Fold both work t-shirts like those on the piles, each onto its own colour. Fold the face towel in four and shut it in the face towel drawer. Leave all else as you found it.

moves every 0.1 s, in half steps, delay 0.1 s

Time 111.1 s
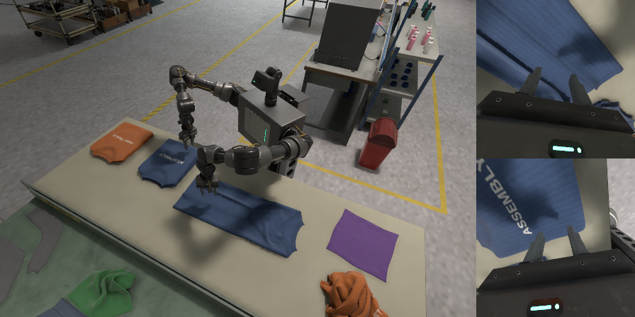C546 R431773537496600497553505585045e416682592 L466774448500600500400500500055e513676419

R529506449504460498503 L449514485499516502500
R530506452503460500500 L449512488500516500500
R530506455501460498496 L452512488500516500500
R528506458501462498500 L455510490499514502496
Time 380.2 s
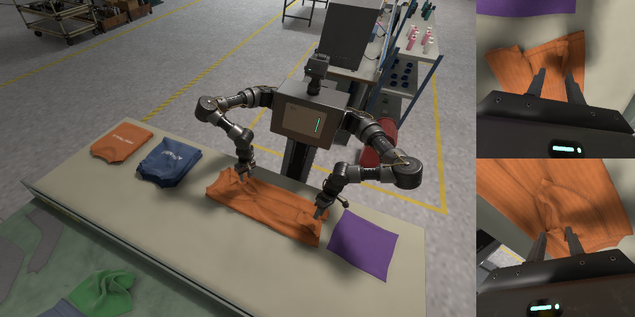C546 R517771472505600497413503450037e468675502 L605774416481596477421471445039e666678407

R505494462502536499500 L477490507497538490500
R503492462502536499500 L477490507497538490500
R503492462502538499500 L475490508497538490500
R504492464501538502500 L473490509497538490500e467484501
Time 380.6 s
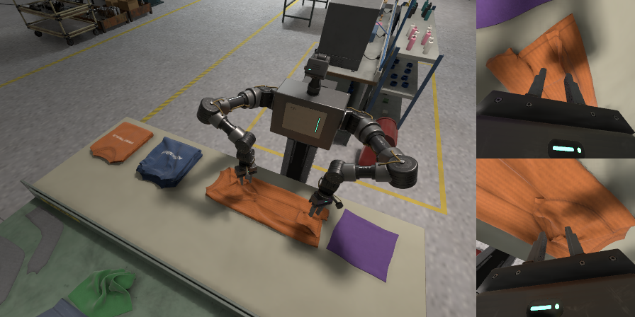C546 R518770464505600498403504475037e471675499 L601772418482596480408477469036e661676407

R502492465501536502504 L475492508497538490500e471482501
R503492462501536502500 L477492507497538490505
R504492460502538499500 L476490506498538492500
R505490462502538499500 L474490506498538492503
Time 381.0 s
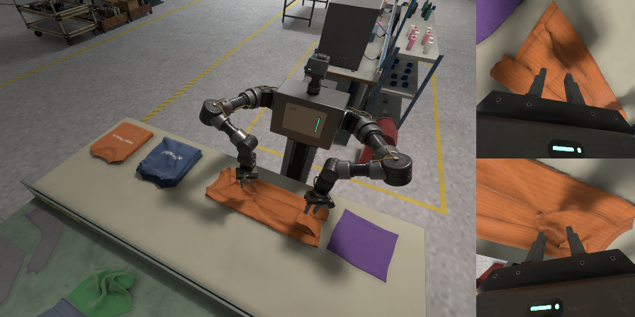C546 R519768455504600498400504504041e475675495 L595770419484597483401483498041e655673407

R505490462502538499500e521496480 L474490506498538492500
R503492462501538502500e523494479 L475492508498538492500
R502492461501538502503e523496479 L475492508498540492500
R505492462501536502500e523500479 L475492508498540492500
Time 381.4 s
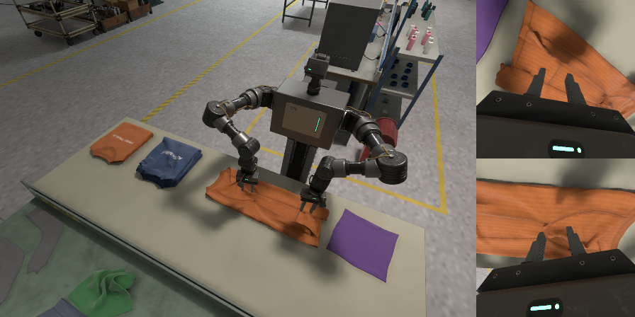C546 R520766449503600498404503527041e479674491 L591768420485598486403489522039e649672408

R506492463500536500500e522498482 L475490508499538494500
R506492463500538500497e520500483 L472490507499538494500
R503490462502538499500 L475490508499538494500
R505492462503538501500e529494478 L473490509499540494504
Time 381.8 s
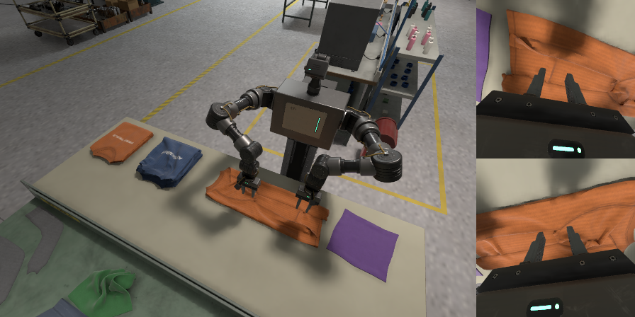C546 R521765441503600498414503551040e484674487 L585766422487598489412494548039e644669409

R503492462501536502500 L475492508499538494500
R504492460501536502500 L477492507499538494500
R502492463500538500500 L477490507499538494497
R502494465500538500500e528498481 L475490508500540496500
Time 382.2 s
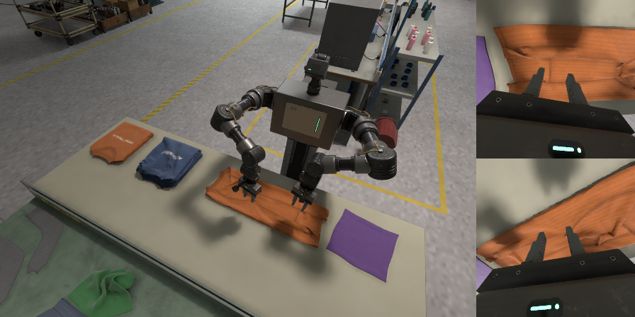C546 R522763432502600499433502574040e489674482 L580764424488599492431498572042e639668410

R502494465501536502504e531494482 L475490508500540496500
R506492463501536502500e535496480 L475490508500540496500
R506492463501538502500e536494482 L477492507500538496500
R503492462500538500500e537492481 L477492507500538496500
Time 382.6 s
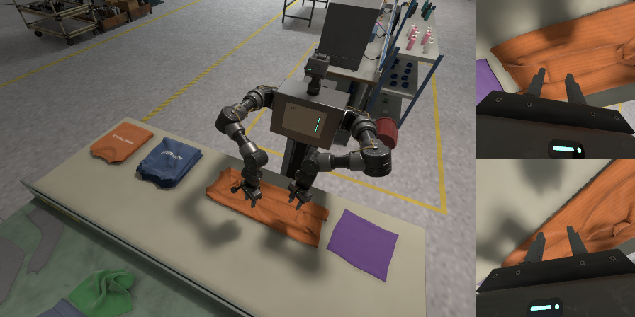C546 R522762425501600500454501589044e496673479 L575763425490599495453500588040e634666412

R502492461500538500500 L475492508501540497500
R503492462498536501500 L475490508501538497505
R505494470501530502500 L480492506499532498500
R503494479501522502503 L484494504499524498500
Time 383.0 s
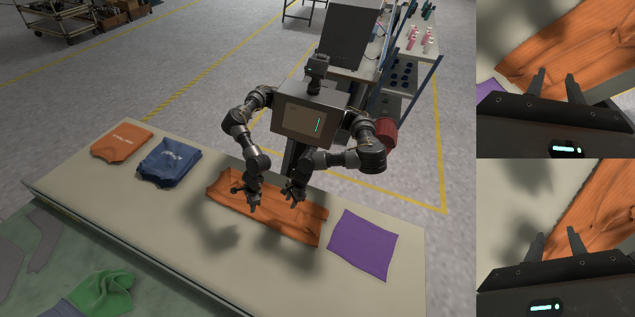C546 R523760418500600500476500597044e504673475 L570761427491600497476501597045e630664414

R501496488500512500500 L492498502500512500497
R500498496
R500500500498500501495
hold
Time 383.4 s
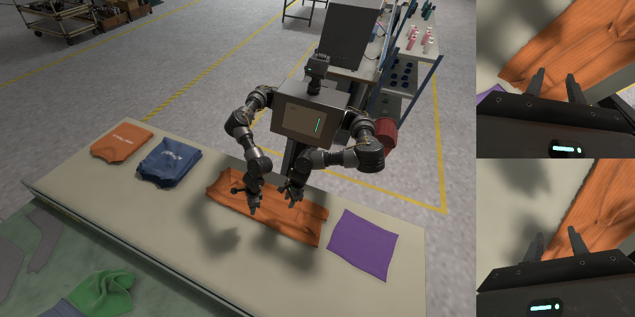C546 R523760417500600499479501598042e505674474 L570761427491600498479500598042e629664414

R500500500500500500500
hold
hold
hold
hold
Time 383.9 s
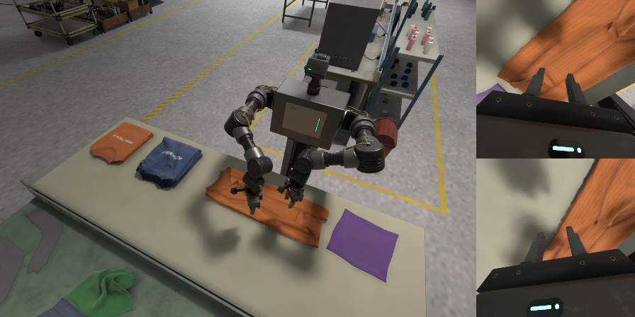C546 R523760417500600499480501598042e505674474 L570761427491600498479500598042e629664414

B500500496
B500500489
B501500479
L496498502 B501500471
R496500502 B501500463
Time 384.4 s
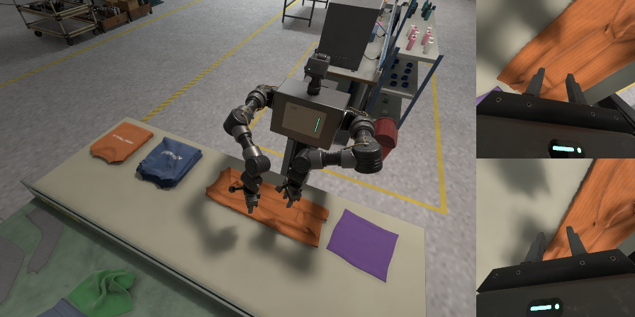C546 R518760420500600500484500599042e501674479 L565761428490600498483500599042e621664413

B501500457
R499498503 B502500449
B502500442
R497500502 L498500501 B502500437
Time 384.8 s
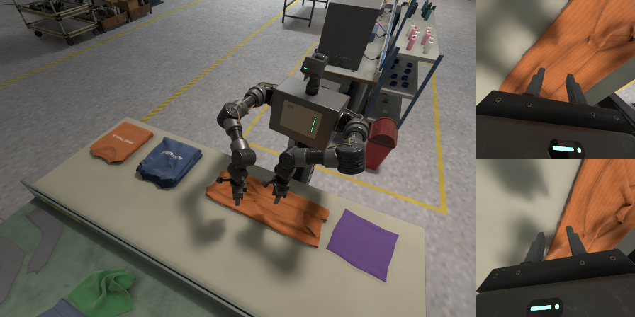C546 R501760434500600500497500600042e492674495 L548761435490600499497500600042e601664412

B502500432
L497500503500502500500 B502500428
B502500424
B502500420
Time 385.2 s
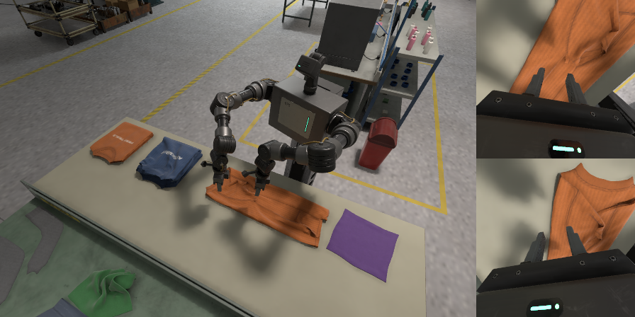C546 R479760458500600500518500598042e483674521 L526761449490600502519500598042e572664416

B502500417
B502500418
B502500417
B502500417
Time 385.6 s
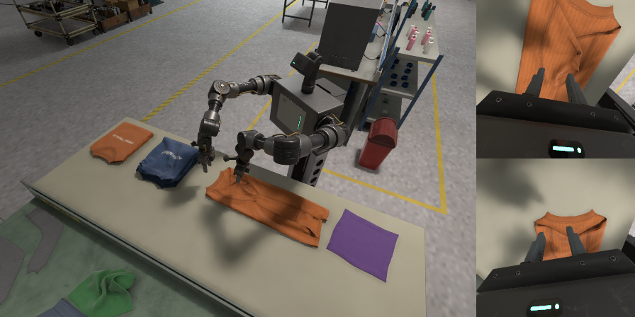C546 R461760491500600500542500591042e481674552 L504761471491600504542500591042e540664428

B502500420
B503500420
B503500424
B502500425
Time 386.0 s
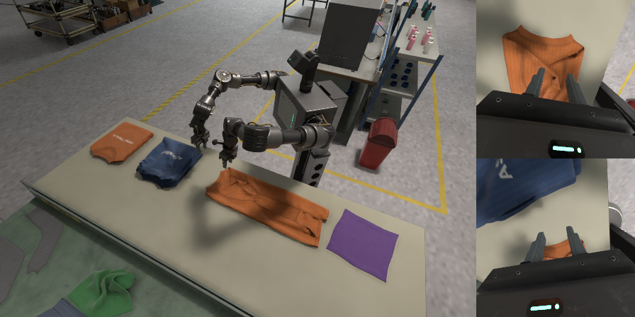C546 R451760532500600500565501576042e485674581 L487761501493600506565500576042e514664446

B502500432
B502500437
B502500442
B501500449
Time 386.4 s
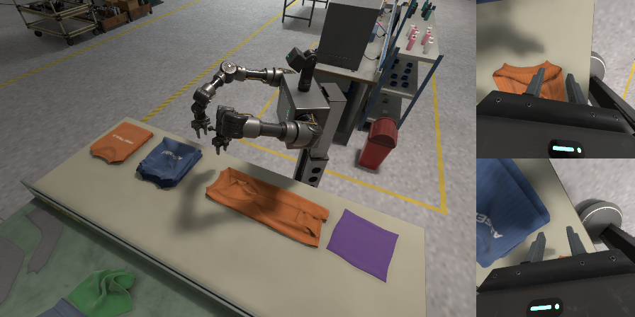C546 R451760558500600500577501564042e494674603 L481761522494600507577500564042e496664466

L500500498 B501500457
R500498498 B501500463
B501500471
R500500496 L502500498 B501500480
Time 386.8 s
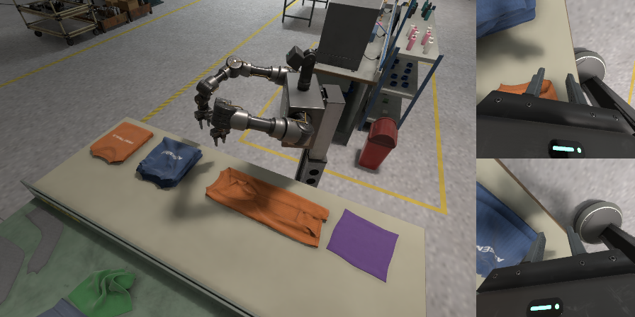C546 R453760578500600500584501554042e501674615 L479761537495600508585500553042e487664478

B500500488
R499500496 L499500496500498500500 B502500496
B509500500
L500500498 B521500500
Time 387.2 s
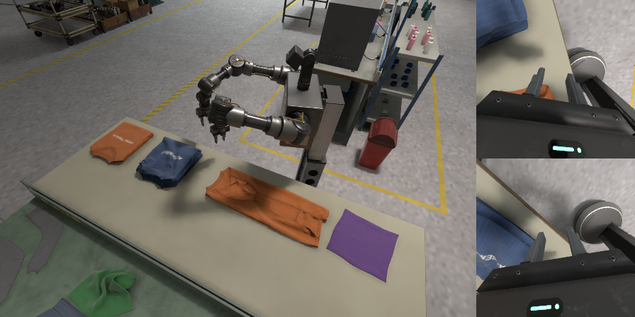C546 R454760582499600500586501551042e501674617 L478761541495600508586500552042e484664481

B534500499
B545500499
B554500499
B557500499
